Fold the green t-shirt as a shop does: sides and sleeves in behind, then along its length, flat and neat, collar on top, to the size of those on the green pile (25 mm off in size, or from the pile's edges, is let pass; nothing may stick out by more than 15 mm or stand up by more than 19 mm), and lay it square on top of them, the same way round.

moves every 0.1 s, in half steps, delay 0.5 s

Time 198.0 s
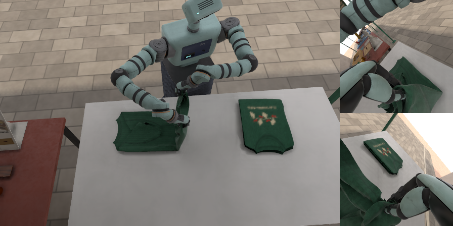C560 R505754378500600500600500497001t514527605i518540605m507541607e430718428 L505755427501600500600499497000t512470606i517457606m503457604e592728454

hold
hold
hold
hold
R500496506 L498496506
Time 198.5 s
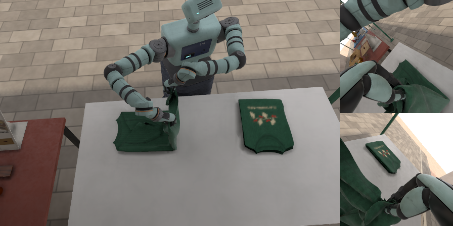C560 R490751379505600499600495497001t514527605i518540605m507541607e422717435 L492751428506600500600494497000t512470606i517457606m503457604e577722454

L500496506
hold
L504496504
hold
hold
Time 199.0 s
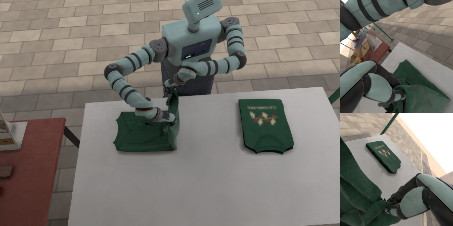C560 R490751379505600500600495497001t514527605i518540605m507541607e422717435 L492751428505600499600495497000t512470606i517457606m503457604e578722454

hold
hold
hold
hold
hold
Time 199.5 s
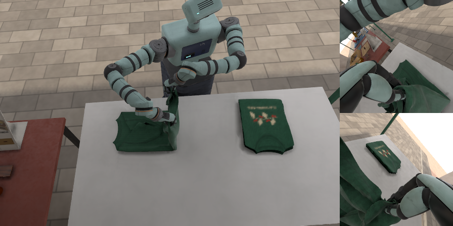C560 R491751379505600500600495497001t514527605i518540605m507541607e422717435 L492750428505600499600495497000t512470606i517457606m503457604e578722454

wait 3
R502496504
R504496504 L504496504 B500499500
R506496504 L506496504 B499498500
R506496502 L506498504 B499497501
R506496504 L508498504 B499496501
R508496504 L510496504 B498496501
R512496504 L512496504 B498495501
R514496506 L514496506 B498494501
R514496504 L514498504 B498494501
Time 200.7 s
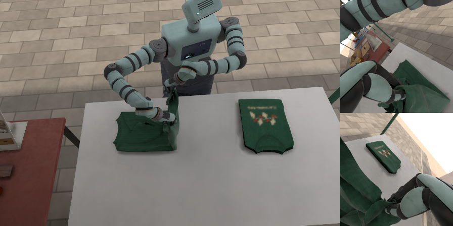C560 R491751379505600500600495497001t514527605i518540605m507541607e422717435 L492750428505600499600495497000t512470606i517457606m503457604e578722454

R514496504 L514498504 B497493501
R516496504500502500500 L516496504 B497492501
R516496504 L518496504500502500500 B497492501
R518498504 L520496504 B497491501
R520498504 L522498504 B497490501
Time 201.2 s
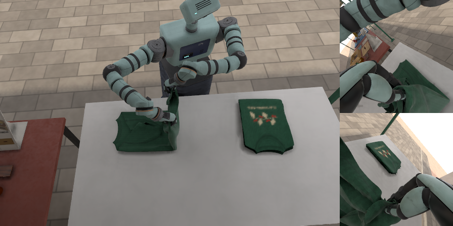C560 R491750379505600500600495498001t514527605i518540605m507541607e421717433 L493750428505600499600495498000t512470606i517457606m503457604e578722454

R522496506 L522498504 B496490501
R522496506e514492492 L522496504 B496489502
R522494506e514494492 L524496506 B496488502
R522496504 L526496506 B496488502
R524498504500502500500 L526498506 B495488502
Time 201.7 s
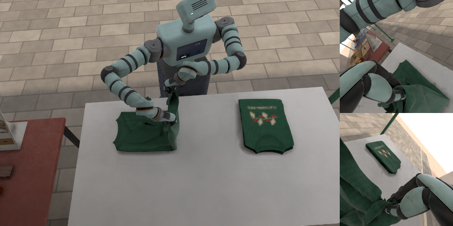C560 R491750379504600500600496497001t514527605i518540605m507541607e418717431 L493750428505600499600495497000t512470606i517457606m503457604e578723454

R528496504 L528496504500502500500 B495487502
R528496506 L528496506 B495486502
R526496506 L528498506 B495486502
R526496506 L528498506 B495486502
R530496506 L532496504 B495486502
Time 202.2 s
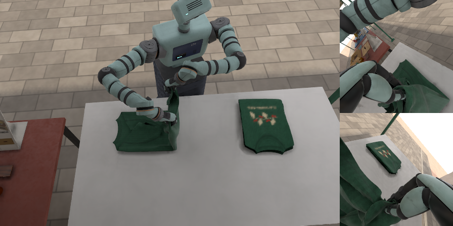C560 R492751379504600500600496498001t514527605i518540605m507541607e416717428 L493750428505600499600495498000t512470606i517457606m503457604e578724455

R532496506498502498500 L532496506502502500500 B495485502
R532496506 L532496506 B494484502
R528496506500500500500 L530498504 B494485503
R528496506 L530498506 B495485503
R534496506 L536496505 B495484502
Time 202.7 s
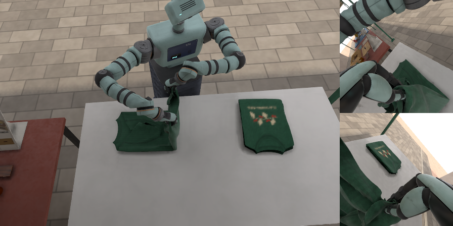C560 R492750379504600500600496498001t514527605i518540605m507541607e412717425 L493750429505600499600495498000t512470606i517457606m503457604e577725457

R534498504500502500500 L536496505500502498500 B494484502
R530498506 L532498504 B494484502
R530496508 L530496506 B494484502
R530496506 L532496508500502500500 B494483503
R532496506498502500500 L534498506 B494483503
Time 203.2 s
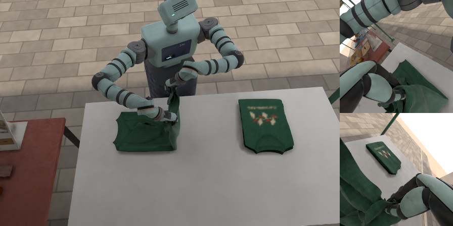C560 R493750379505600500600495498001t514527605i518540605m507541607e410717421 L494750429505600500600495498000t512470606i517457606m503457604e576726459

R532496506 L534498504 B494484502
R532496506 L534496506 B494484502
R532496506e526496494 L534496506 B495484503
R532498506 L532498506 B495484503
R532496504 L532498506500502500500 B494484502
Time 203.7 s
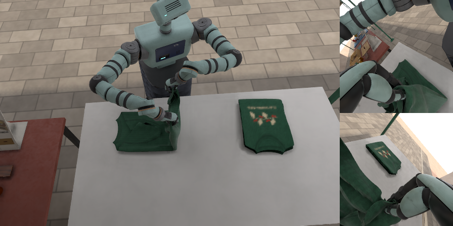C560 R493750380505600500600495498001t514527605i518540605m507541607e407717417 L494750429505600499600495498000t512470606i517457606m503457604e574727462

R530496506500502500500 L532498506 B494485502
R528496508 L530496506 B495485502
R528498506 L532496504 B495485502
R528498504 L530496504 B494485502
R528496504 L528496504500502500500 B495486502
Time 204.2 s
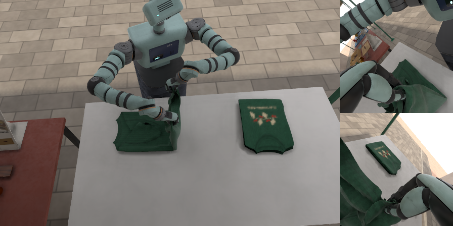C560 R494750380504600500600496498001t514527605i518540605m507541607e405716414 L495750429505600500600495498000t512470606i517457606m503457604e572728466

R526496506498502498500 L528496506 B495486502
R526496506 L528498506 B495487502
R524496506 L526498506 B495487502
R524496506 L526498506 B496487502
R524498506 L524498504 B496488502
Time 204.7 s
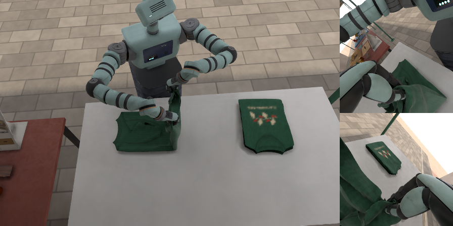C560 R494751380504600500600496498001t514527605i518540605m507541607e404716411 L495750429505600500600495498000t512470606i517457606m503457604e569729470

R522498504 L522496502 B496489502
R520496504 L522496504500502500500 B496489502
R520496506500502500500 L522498506 B496489502
R518496506 L518498506 B496490501
R516496504 L516496504 B497491501
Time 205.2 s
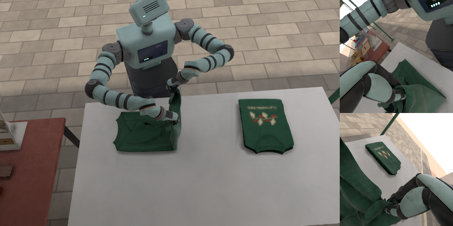C560 R494750380505600500600495498001t514527605i518540605m507541607e403716409 L496750429505600499600495498000t512470606i517457606m503457604e566730474

R516496504 L516496504 B497492501
R516496502 L518498502 B497492501
R514496504 L516498504 B497493501
R510496506 L510496504 B498494501
R508496504e514496502 L510496504 B498494501
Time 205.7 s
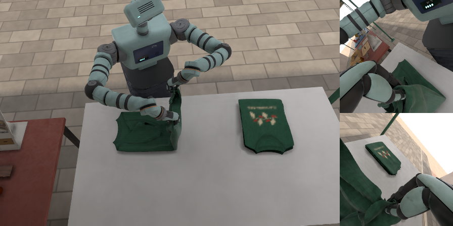C560 R495750380505600500600495497001t514527605i518540605m507541607e403716409 L496750430505600500600495498000t512470606i517457606m503457604e563730477

R508498502 L510498502 B498495501
R508498504 L508498502 B499496501
L506496504 B499496501
R504498502 L506498504500502500500 B499497500
R502496502 B499498500
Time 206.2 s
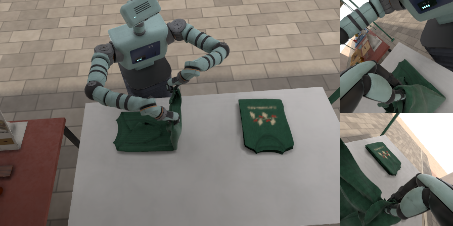C560 R495750380505600500600495498001t514527605i518540605m507541607e403716408 L496750430505600500600495498000t512470606i517457606m503457604e560730479

R502496504 L502496502
hold
hold
hold
hold
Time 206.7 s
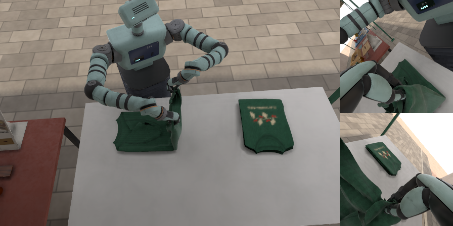C560 R495750380505600500600495498001t514527605i518540605m507541607e403715408 L496750430505600500600495498000t512470606i517457606m503457604e559730480

hold
hold
R476500502500500498500 L478500502500500498500
R456504499500500496500 L458504503500498496500
R442508497500498494500 L444510503500498494500
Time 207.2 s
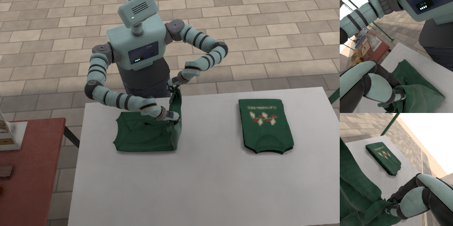C560 R495750380505600500600495498001t514527605i518540605m507541607e403715408 L496750429505600500600495498000t512470606i517457606m503457604e559730480

R436514497500498494500 L438514505500500494500
R436520497500500494500 L438518505500500494500
R438522497502500494500 L440522505500500494500
R440524499502500494500 L442524505500500494500
R440526499500500494500 L444526505500500494500
R440528499500500494500e446518511 L444528505498500494500
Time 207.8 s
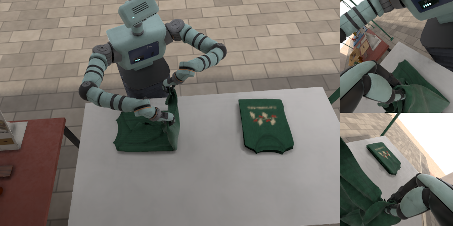C560 R488752380508600499600492498001t514527605i518540605m507541607e394717407 L489752430508600500600492499000t512470606i517457606m503457604e556730477

R442528499500498494500e450518513 L444528505498500494500
R444530499500498494500e452518515 L446528505500500496500
R444530501502500494500e456520515 L448530503500500496500
R446532503502500496500 L450532503500500494500
R448530503500500496500 L450530505498500494500
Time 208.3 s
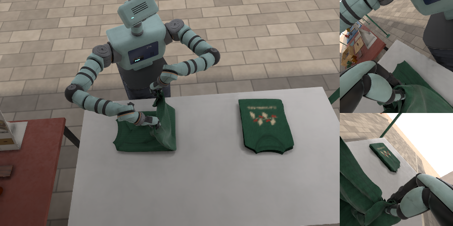C560 R471759379514599499599486498001t514527605i518540605m507541607e376722409 L473759430514599500599486498000t512470606i517457606m503457604e546731468

R450530503500500494500 L452530505498500494500
R450530505500500494500 L454530505500500494500
R452530505500500494500 L454530503498500494500
R454532503500500494500 L456532505498500496500
R456534503500498494500 L458532505500500496500
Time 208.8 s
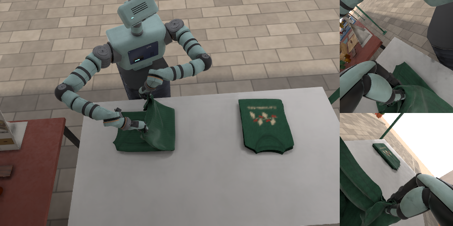C560 R455768378520598500598480498001t514527605i518540605m507541607e361727414 L458768431520598500598480498000t512470606i517457606m503457604e535733462

R458532503500500494500 L460532503500500494500
R460532503500500494500 L462532503498500494500
R462534505500500494500 L464534505498500494500
R464534505500500494500 L466534504498500494500
R468530502500500496500e486530512 L468530504500500496500
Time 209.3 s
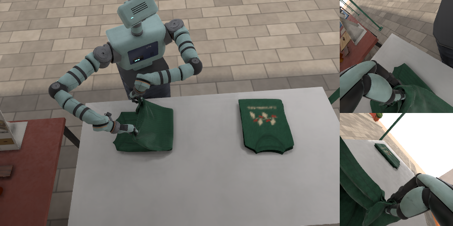C560 R441778378526597499597474498001t514527605i518540605m507541607e350731420 L445778431526597500597474499000t512470606i517457606m503457604e522736457

R482516502500500498500 L482516502500500498500
R494504502 L496504502
hold
hold
hold
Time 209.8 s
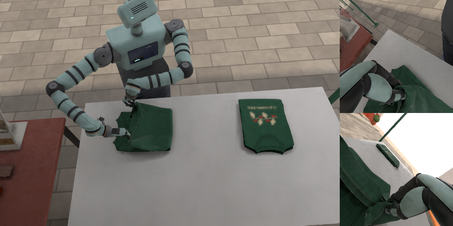C560 R430788379532595499595468498001t514527605i518540605m507541607e343736426 L434788431532595500595468498000t512470606i517457606m503457604e510739455

hold
hold
R502496502
L502496502
hold
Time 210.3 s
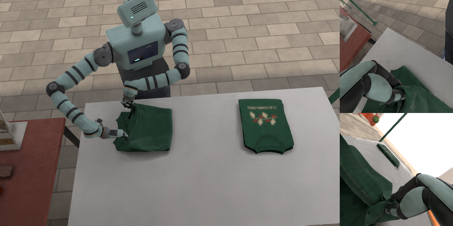C560 R428790379533595499595467498001t514527605i518540605m507541607e342739427 L432790431533594500594467498000t512470606i517457606m503457604e507740455

hold
hold
Le498516500
Le496532502
L500498502e494538504
R494506504500500496500 L494508504498500498500e486522502
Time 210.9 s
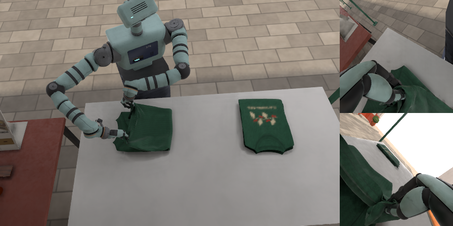C560 R428790378533595499595467498001t514527605i518540605m507541607e342739427 L432790431533594500594467498000t512470606i517457606m503457604e507740455

R484520504500500494500e492530508 L486522508498500494500e478508500
R478526504498500494500e490542512 L480528508500500494500e472506498
R476530502500500494500e490544512 L478530504500500494500e470502498
R478532502500500494500e494544512 L480530502498500494500e468494498
R480530502500500494500e494544514 L482530502498500494500e468506502
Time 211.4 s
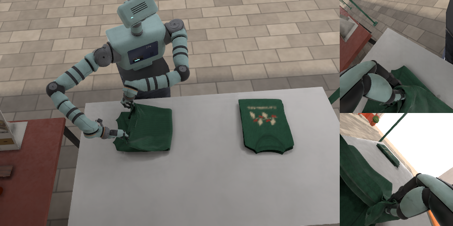C560 R428791378533594499594467498001t514527605i518540605m507541607e342739427 L432791431533594500594467498000t512470606i517457606m503457604e507745455

R480530504500500494500e496544514 L482530504500500494500e466520504
R482530504500500494500e498546514 L484530504500500494500
R484528502498500494500e500548516 L484528502498500494500
R484526502498500494500e502546514 L486526502498500496500
R486526504500500496500e504542512 L488524504500500496500
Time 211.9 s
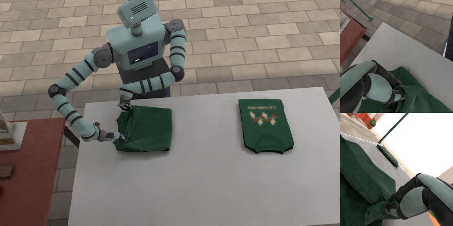C560 R422799379539592499592461498001t514527605i518540605m507541607e339748430 L426799431539592499592461499000t512470606i517457606m503457604e500746455

R490524504500500496500e506538510 L492522504500500496500
R492518502500500496500e506532510 L494518502498500496500
R494514502500500496500e506526506 L494514502
R496512504e506524506 L498512502500500498500
R500508504e508522506 L498510504
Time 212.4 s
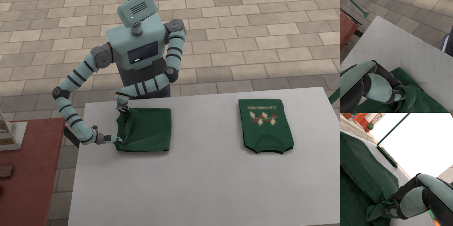C560 R417808379544590499590456499001t514527605i518540605m507541607e338759435 L422808432544590499590456499000t512470606i517457606m503457604e492750456

R500502502e506514502
R500500502e504508500
Re502504500 L502498502
R500496502498500498500
hold
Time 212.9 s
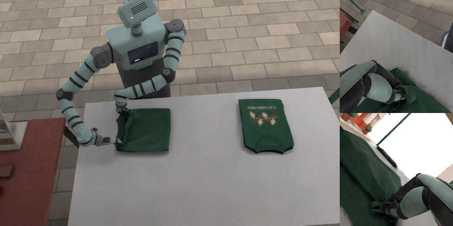C560 R415813379547588500588453499001t514527605i518540605m507541607e339767438 L420813432547588499588453499000t512470606i517457606m503457604e487753457

R502498504500500500500
L502496502500500498500
R502496502
R500496502
L500498504
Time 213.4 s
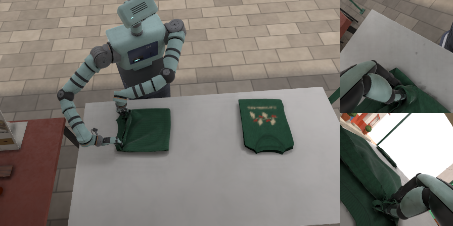C560 R415813379547588499588453499001t514527605i518540605m507541607e340769439 L420814432546589499589454499000t512470606i517457606m503457604e487753458

R498494502500500504500t501520493i499491496m497494496 L498496504500500504500t502480492i500511495m501501499
R494492502500500508500t500506497i500505500m497505498 L496492502498502508500t501496497i501496500m501492501e506496498
R492492504500500510500t499494499i500517502m497515499e498492498 L494492502498500512500t500509499i500486500m501486501e508492496
R492492504500500512500t499491499i497516500m498517498e498494498 L492492502500500514500t500513499i499483500m500485500e510494498
R492492502500500514500t500489500i498519499m499516498e498488496 L490492502500500514500t500515500i498484499m500488500e508498498
R490492502500500514500t500494500i499510499m499508499 L490492502500500514500t500508500i499493499m500494500e510498498
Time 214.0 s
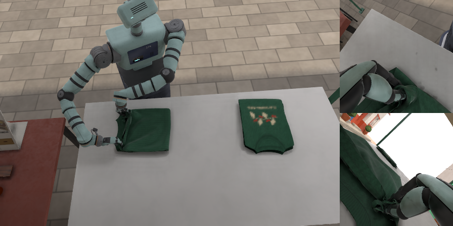C560 R415814379547588499588453499001t514527605i518540605m507541607e340769439 L420814432547588499588453499000t512470606i517457606m503457604e486753458

R490492502500500512500i500504500m500502500 L492492504500500512500t500502500m500498500e506498498
R490490502500500510500 L490492504500500510500e502496500
R484490502500500510500 L484494502500500510500e494496500
R478492502498500510500t500501500m500499500 L478494502500500510500e488496500
R476490504500500510500 L476490504500500510500e486490500
